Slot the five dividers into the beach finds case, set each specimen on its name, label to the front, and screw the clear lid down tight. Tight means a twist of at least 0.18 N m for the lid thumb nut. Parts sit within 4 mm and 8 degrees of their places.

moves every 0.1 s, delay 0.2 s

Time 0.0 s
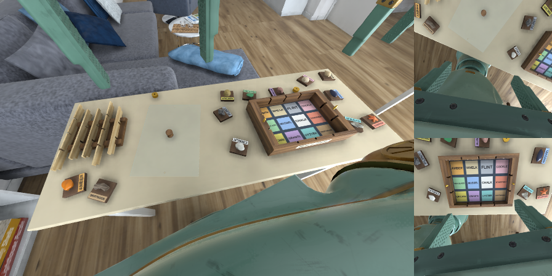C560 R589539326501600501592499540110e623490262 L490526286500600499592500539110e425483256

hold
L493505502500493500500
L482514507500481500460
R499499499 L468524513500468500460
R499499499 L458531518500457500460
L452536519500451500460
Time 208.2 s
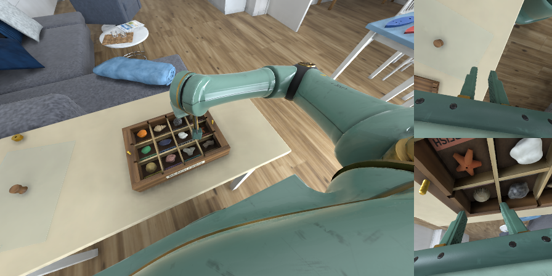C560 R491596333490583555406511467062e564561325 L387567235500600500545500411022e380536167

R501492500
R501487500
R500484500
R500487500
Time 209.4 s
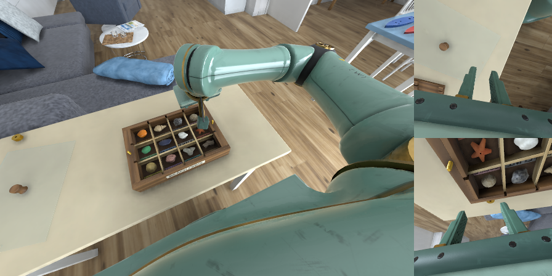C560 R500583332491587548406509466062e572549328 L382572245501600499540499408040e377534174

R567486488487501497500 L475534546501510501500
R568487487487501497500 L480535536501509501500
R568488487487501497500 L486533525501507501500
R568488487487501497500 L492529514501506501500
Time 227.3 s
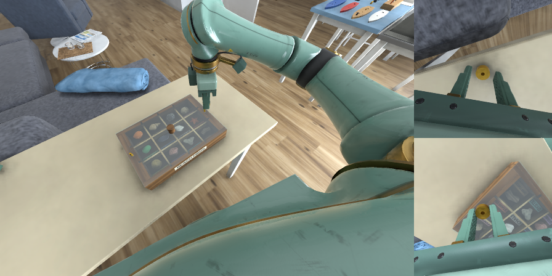C560 R503587331500600500507500400025e572553327 L337607283501600499599499512040e373541220

hold
hold
L500500499501500501460
hold
L500500499500500500500
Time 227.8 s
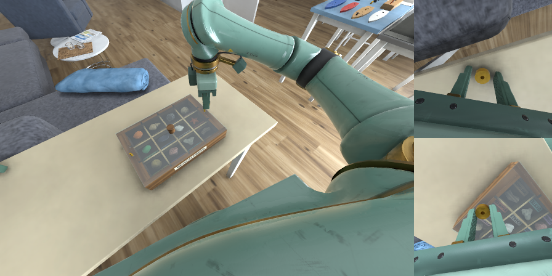C560 R503587331500600500507500400025e572554327 L337608283500600500599500512040e373542219

hold
L500497500
L500493500
L500485500
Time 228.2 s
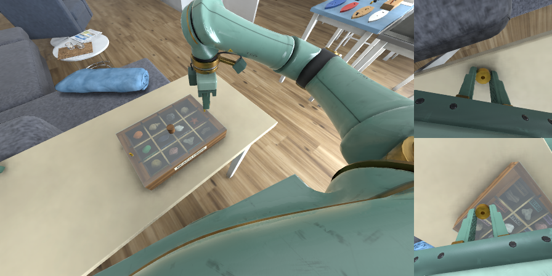C560 R503587331500600500507500400025e572554327 L338608282500600500599500512025e373542219

L500477499
L501478499
L501488500
L500497500
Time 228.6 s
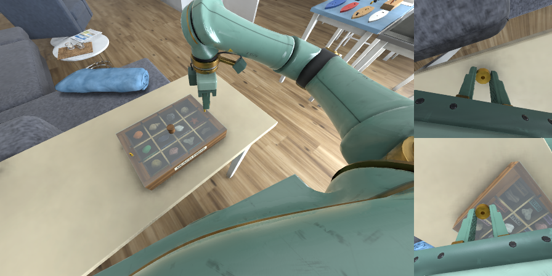C560 R503587331500600500507500400025e572553327 L337602283500600500599500512025e372539218

hold
hold
R501497498 L504484500500504500500
R500497497500499500500 L511469500500508500500
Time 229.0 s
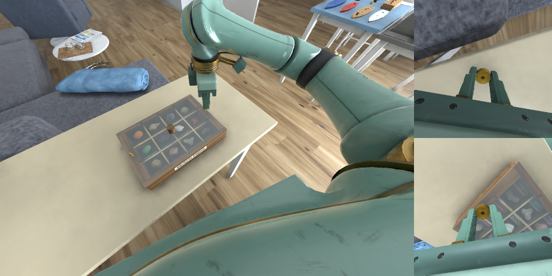C560 R503587331500600500507500400025e572553327 L337600283500600500599500512025e372539219

R500503497 L528464501500512500500
R500510498 L545469502500515500500
R501509499 L557479504500517499500
L563488504499517499500
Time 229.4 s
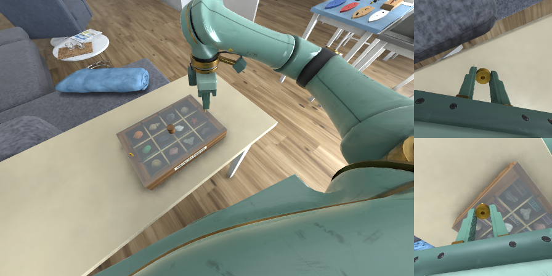C560 R503588330500600500507500400025e572555326 L345589283499600500600501499025e372533213

L566495503499517499500
L567498504500518499500
L568500504500518498500e501497508
L568500504500518498500
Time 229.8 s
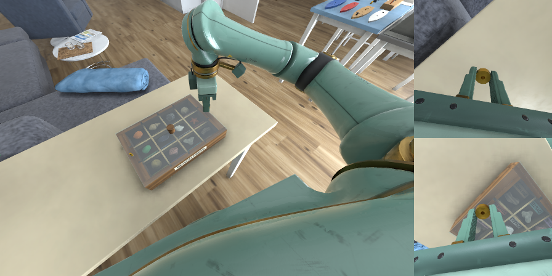C560 R503590330500600500507500400025e572556326 L371584284499600500597501474025e371533211

L567499504500518499500
L567499504500518499500
L568500504499518499500
L568500504499518499500
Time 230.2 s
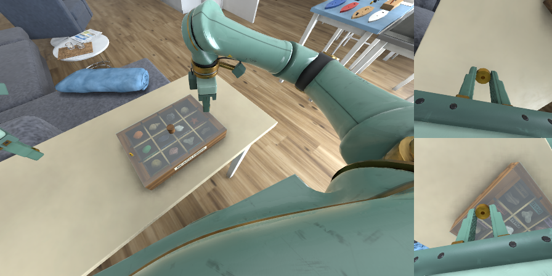C560 R503590330500600500507500400025e572556326 L399584286499600500586501450025e373532219

L567500504500518499500
L566501503500518499500
L561502503500516499500e520499543
L555504503500514499500
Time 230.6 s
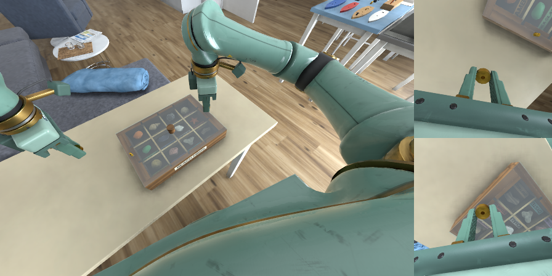C560 R503590330500600500507500400025e572556326 L427584287499600500571501429025e378532236

L543507502500512499500
L531509501500509499500
L517510500500505499500
L507509500
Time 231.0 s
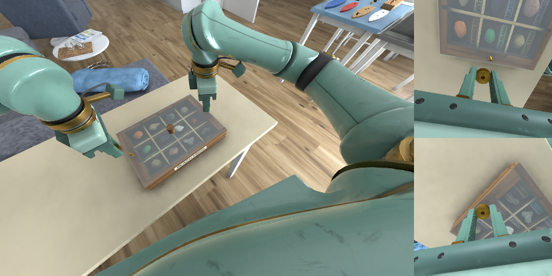C560 R503590330500600500507500400025e572555326 L447586288499600500556500417025e386533250

hold
L500501500
hold
hold
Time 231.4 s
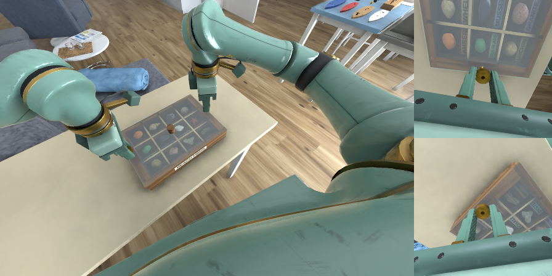C560 R503590330500600500507500400025e572555326 L450589288500600500553500415025e387535251

R499500500500490500500 L499503500500495500500
R498502501500479500500 L498506501500491500500
R497503501500473500500e497504499 L499507500
R498503501500473500500 L500506500501498500500
R499501500500478500500 L500506499
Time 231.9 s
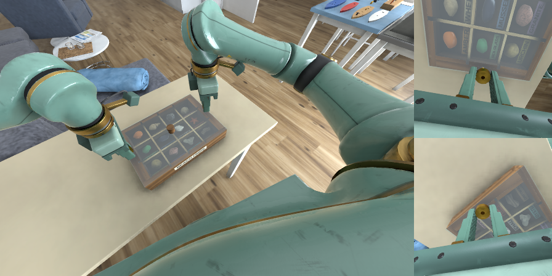C560 R503590330500600500527500404025e571557326 L449591289500600500560499420025e387536251

R500502500500484500500 L500507499
R500504500500491500500
R500505499 L501501500
R500508499
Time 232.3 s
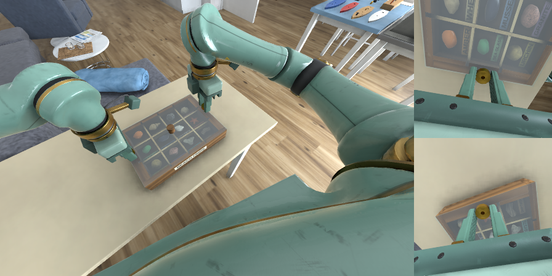C560 R502592331500600500554500416025e570560325 L449594289500600500560500420025e387538251

R500511499
hold
hold
R501500499 L500501500500500500500
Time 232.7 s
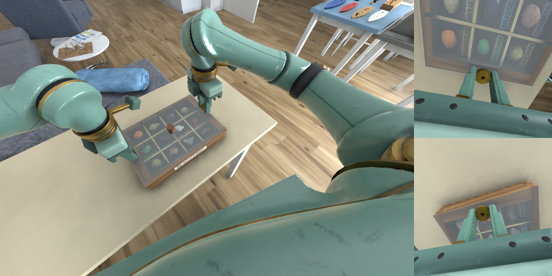C560 R502594331500600500555500416023e570562324 L449594289500600500560500420025e387538251

R501500499500500500500
hold
R501500499500504500500 L500501500500504500500
R501501499499524500500 L500501500500524500500
R501502499499545500500 L501501500500545500500
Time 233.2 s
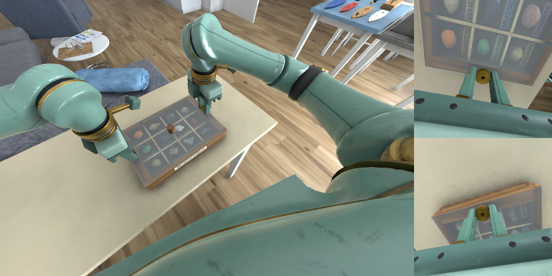C560 R502595331500600500555501416023e570562324 L449594289500600500560500420024e387538251

R501503499499556500500e505487504 L501501500500555500500
R501503499499559501500 L500501500500558501500
R502503498499559501500 L500501500500558501500
R502502498500559500500 L500501500500558500500
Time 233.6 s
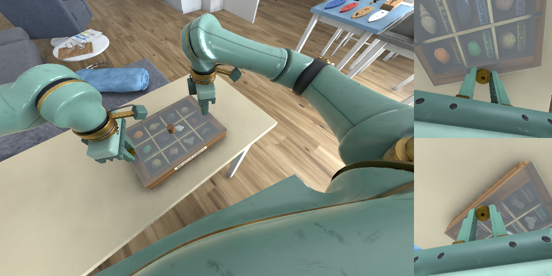C560 R502595331500600500495500400023e572556326 L449594289501600500501500400024e387533251

R502502498499559500500 L501501500500559500500
R502502498499559500500e503487502 L501501500500558500500
R502502497499559500500 L501501500500558500500
R502502497499559500500 L501500500500558500500
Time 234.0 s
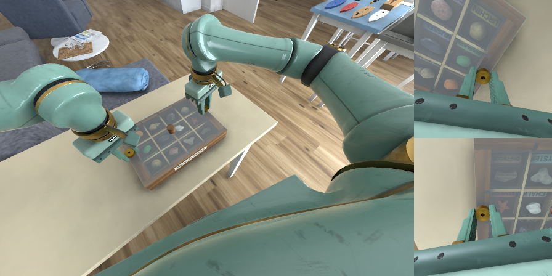C560 R502595331499600501421500438023e574549327 L449594289500600500426500433024e388528251

R501502497499559500500 L501500500500559500500
R501502497499559500500 L501500500500559500500e505486502
R501503497499558500500 L501500500500558500500
R501503497499558501500 L501500500500558500500
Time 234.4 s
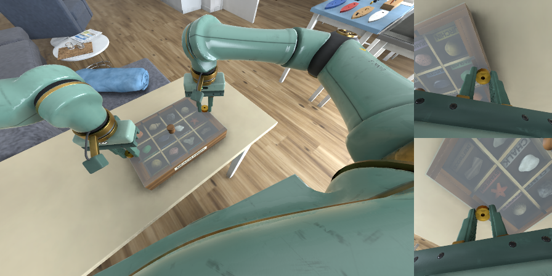C560 R502595332500600501402500518023e574543328 L449594289500600500401500512023e389522252

R501503497499559501500 L501500500500558500500
R501503497499559501500 L501500500500558500500
R501503497499559500500 L501500500500558500500
R501503497499559500500e500491500 L501500500500558500500
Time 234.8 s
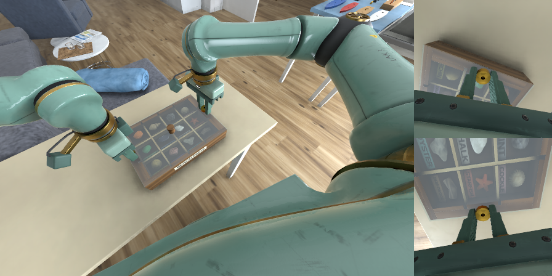C560 R502595332500600501448499585023e574536328 L449594289500600500443500582023e390518252

R501503497499559501500 L501500500500558500500
R501503498499559501500 L501500500500558500500
R501503498499559500500 L501500500500558500500
R501503498499559500500 L501500500500558501500
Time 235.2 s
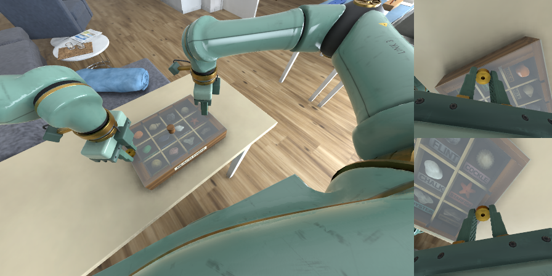C560 R502595331500600501529499596023e574531328 L449595289500600500524500597023e391515252

R502503498500559500500 L501500500500558501500
R502503498500559500500 L501500500500558500500
R502503498500559500500 L501500500500557500500
R502503498500555500500 L501500500500553500500
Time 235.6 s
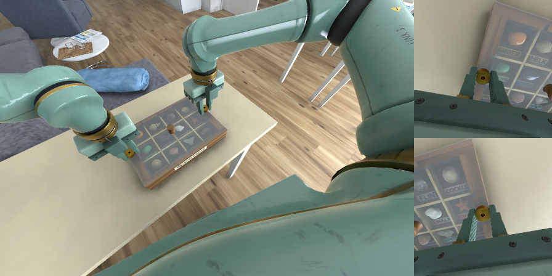C560 R502595331500600501591500541023e573525328 L449595289500600500589500546023e393512252

R503503499499535500500 L501500500500534500500
R503503499499514500500 L501500500500513500500
hold
hold
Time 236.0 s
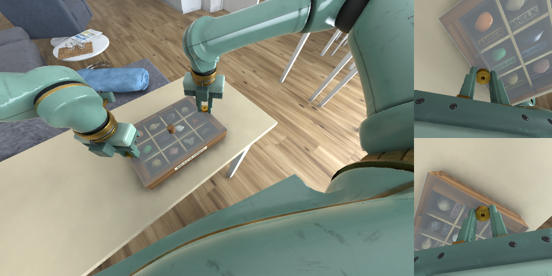C560 R502595331499600500598501481023e572521327 L449595289500600500599500487023e393510252

R503503499500501499515 L501500500500500500515
R503503499500501499513 L501500500500500500513
hold
hold
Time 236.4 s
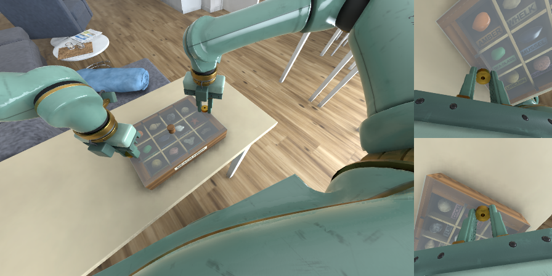C560 R502595331500600500598500480036e572521327 L449595289500600500599500486036e393510252

R500500499500496500500 L500500499500496500500
R500500499500477500500 L500500499500477500500
R500500499500456500500 L500500500500456500500e499502500
R500500500499444500500 L500499500500444500500
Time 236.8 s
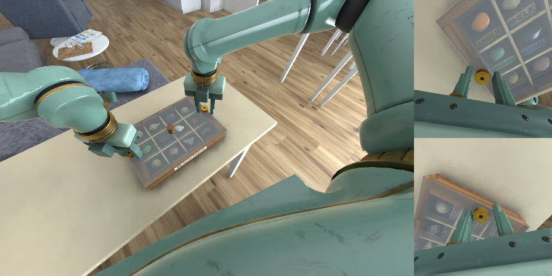C560 R502596331500600500599500486036e572522327 L449595289500600500600500492036e393511252

R500499500499442500500 L500499499500442500500
R500499499500442500500 L500499499500442500500
R500499499501442500500 L500499499500442500500
R500500500500443500500 L500500500500443500500
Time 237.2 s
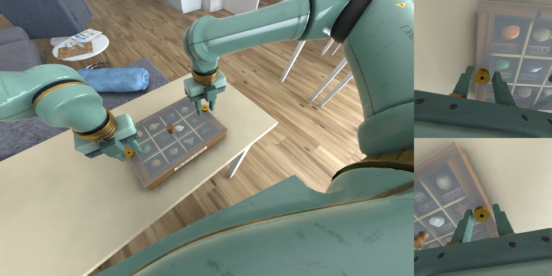C560 R502595331500600499579501561036e574528328 L450594288500600500575500566036e392512252

R500500500500443499500 L500500500501443500500
R500499500500443500500 L501500499501442500500
R500499499500442500500 L500499499500442500500
R500499500500442500500 L500499500500443500500
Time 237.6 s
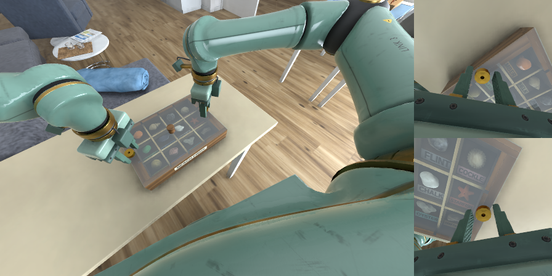C560 R502595330500600500507500600036e574534328 L449594288500600500501500600036e391516252

R500500500501442500500 L500499500500443500500e497507499
R500499500501443500500 L500500499500442500500
R500499499500443500500 L500500499501442500500
R500499499500442500500 L500500500501442500500
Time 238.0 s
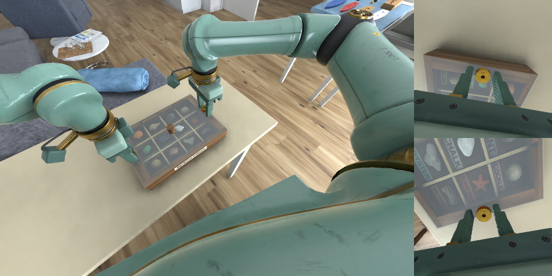C560 R502595331500600500430500571036e574540328 L449594289500600499426500567036e390520252

R500500500501442500500 L500499500500442500500
R500499500501442500500 L501499499500442500500
R500499500500442499500 L501499499500443500500e499507500
R500499500500443499500 L500500499500443500500
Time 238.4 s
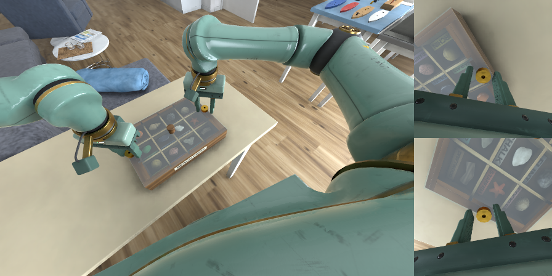C560 R502595331500600500400500495036e574546328 L449594289500600500401500488036e388525251

R499499499500443500500e497519497 L500500500501442500500
R499499499500442500500 L500500500500442500500
R500500500501442500500 L500499500500443500500
R500499500501443500500 L500499499500443500500
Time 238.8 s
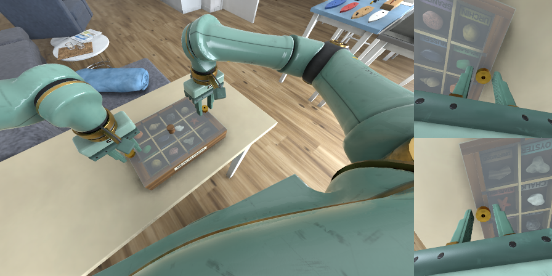C560 R502595331500600499438500422036e573553327 L449594289500600500443500418036e387529251

R500499499500443500500 L501499499500442500500
R500499500500442499500 L500500500500442500500
R500500500501446499464e494518495 L500500500500446500464
R500500500501467500500 L500500499500466500500
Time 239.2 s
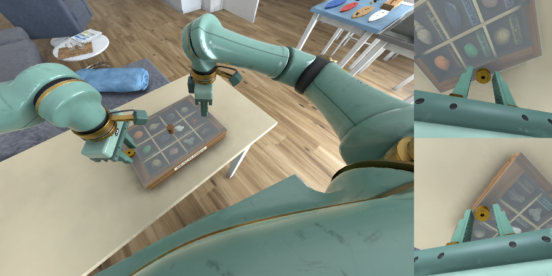C560 R502595331500600500517500402036e571559325 L450594289500600500524500403036e387535251

R500499499500488500500
hold
R500499499500504500500 L500500500500504501500
R500499499500524500500 L500500500500524501500
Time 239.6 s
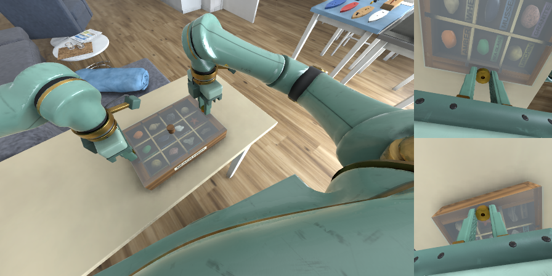C560 R502595331500600500555500417023e570563324 L449594289501600500560499420024e387537251

R500500499500545500500 L500500500500545500500
R501500499499556501500 L500500500500556500500
R501500499499558501500e505485504 L500500500500558500500
R501500498499558500500 L500500500500558500500
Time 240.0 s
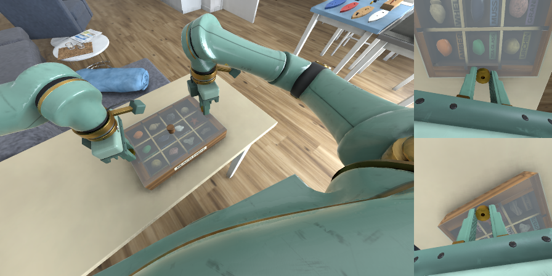C560 R502595331500600500515500401023e572558326 L449594289500600500521500402023e387534251

R501500498499558500500 L500500500500558500500
R501500498499558500500 L500500500500558500500e502484500
R501500498499559500500 L500500501500558500500
R501500498499559500500 L500500501500558500500
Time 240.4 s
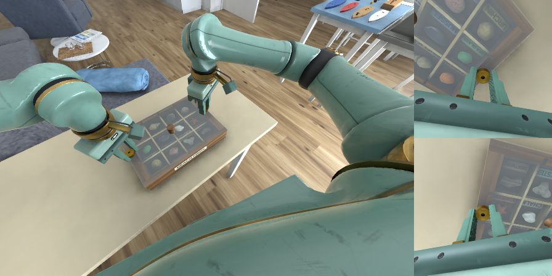C560 R502594331500600501437500423023e573551327 L449594288500600500441500419023e388528251

R501501498499558500500e502487502 L500500501500558500500
R501501498499559500500 L500500501500558500500
R501501498499559501500 L501500501500558500500
R501501498500558501500 L501500501501558500500
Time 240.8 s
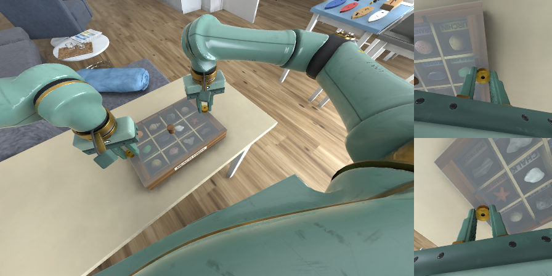C560 R502595331500600501400500497023e574544328 L449594289500600499400500490023e389523252

R501501498500558500500 L501500501501559500500
R501501498499559500500 L501500501500558500500
R501501498499559500500 L501500501500558500500
R501501498499558500500 L502500501500558500500
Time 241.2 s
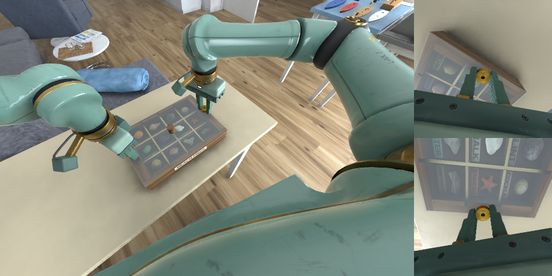C560 R502595331500600501431500572023e574538328 L449594289500600500427500568023e390519252

R501501498500558500500 L502500501500558500500
R502501498500558500500e500489500 L502500500500558500500
R502501498500559501500 L502500500500559500500
R502501498500559501500 L502500500500558500500
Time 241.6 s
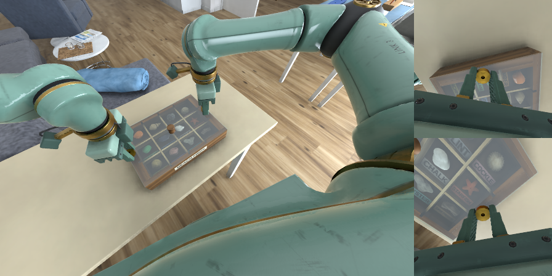C560 R502594331501600501508499600023e574532328 L449594289499600500502500600023e391515252

R502502498499559500500 L502500500500558500500
R502502498499558500500 L502500500499558500500
R502502498500558500500 L502500500499558500500e506489502
R502502498500559500500 L502500500500559500500
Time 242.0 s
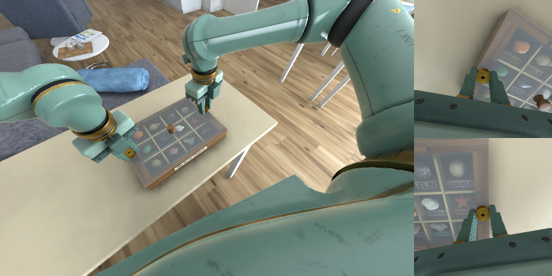C560 R502594331500600500580500560023e573526328 L449594289500600500576500565023e392512252

R503502498499555500500 L502500499500555500500
R503502498499535500500 L501500499500535500500
R503502498500514499500
hold
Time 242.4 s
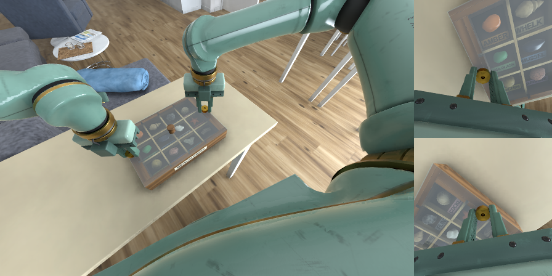C560 R502594331499600500599501485023e572520327 L449594289500600500600500491023e394509252

hold
R503502498499500499514 L501500499500500500514
R503502498499500499513 L501500499500500500513
L501499500
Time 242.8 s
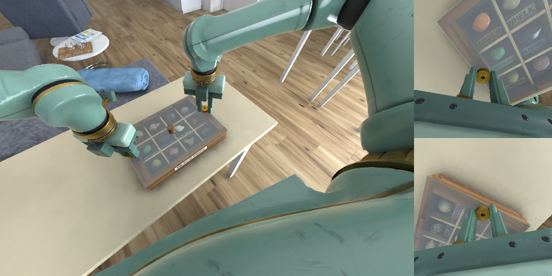C560 R502594331500600500598500480025e572520327 L449594289500600500599500486025e394509252

hold
R500499500500497500500 L500499500500496500500
R500499500500477500500 L500500500500477500500
R500499500500455500500 L500500499500455500500
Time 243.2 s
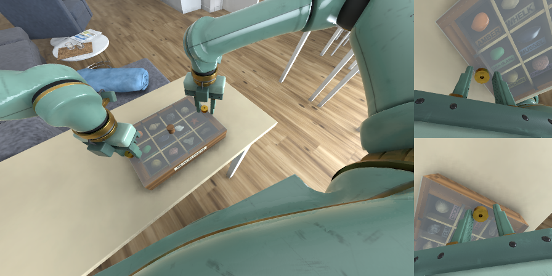C560 R502595331500600500598500480036e572520327 L449594289500600500599500487036e394509252

R500500499500444500500 L500500499500445500500
R500500499500443500500 L500500499500443500500
R500500500500442500500 L500499500500442500500
R500499500500442500500 L500500500500442500500
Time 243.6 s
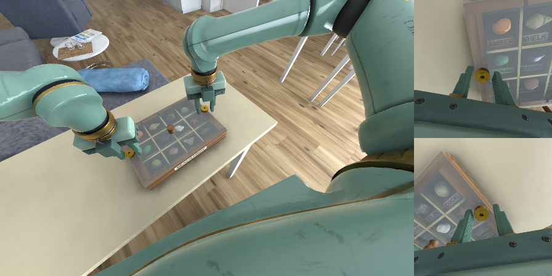C560 R502595331500600500590500543036e573526328 L449594289500600500588500548036e393512252

R500499500500442500500 L500500500501442500500
R500500499500442500500 L500500499501442500500
R500500499500443500500 L501500499500442500500e499506501
R500500500500443500500 L501500499500442500500
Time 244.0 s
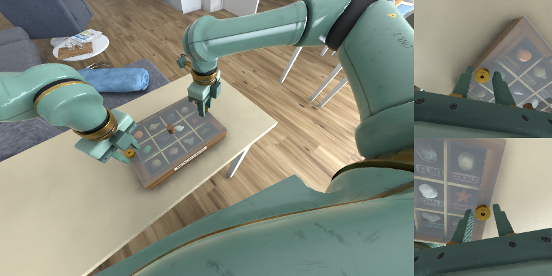C560 R502595331500600500528500596036e574532328 L449594289500600500522500598036e391515252

R500499500500442500500 L500500500500442500500
R500499500500442499500 L500499500501443500500
R499499499500442499500 L500499500501443500500
R499500499500442500500 L500500499500442500500
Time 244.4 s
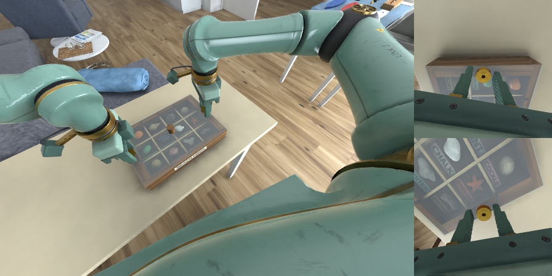C560 R502595331500600500447500585036e574538328 L449594289500600500441500581036e390518252

R500500500500443500500 L500500499500442500500
R501500500501443500500 L500500499500442500500
R500500499501442500500e499518498 L500500499501442500500e498508499
R500500499500442500500 L500500500501443500500
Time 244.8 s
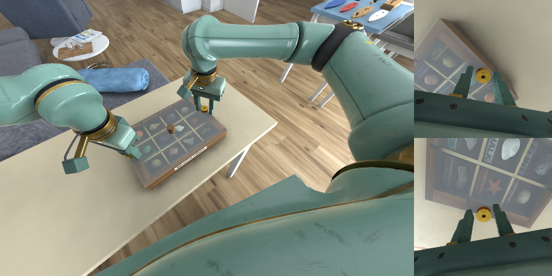C560 R502595331500600500401500516036e574544328 L449594289500600500400500509036e388523251

R500499500500443500500 L501499500500443500500
R500499500500443500500 L500500500500443500500
R499500499500443500500 L500500499500442500500
R499500499501442500500 L500500499500442500500
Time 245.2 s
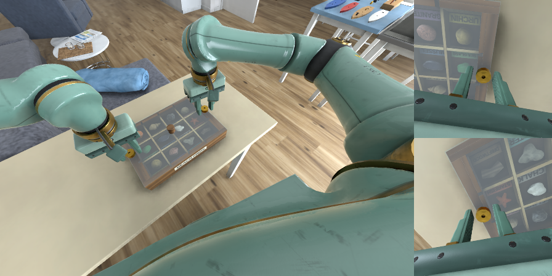C560 R502595331500600500422500437036e573551327 L449594289500600500427500432036e388528251

R500499500501442500500e495519496 L500500499500442500500
R500499500501443499500 L500500500500443500500
R500500500500443499500 L500499500501443500500
R500500500500447499464 L500499499501447500464
